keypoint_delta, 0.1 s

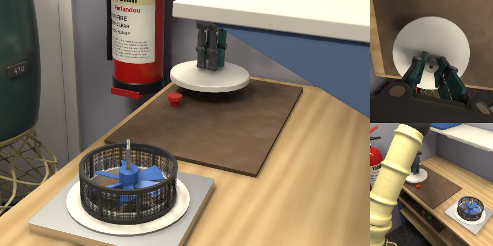R 78 380 1188, 0 100 0, -49 0 -87, 27. Camera 1242, 2 42 91, 100 -4 0

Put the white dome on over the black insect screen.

R485485453485500477511500523
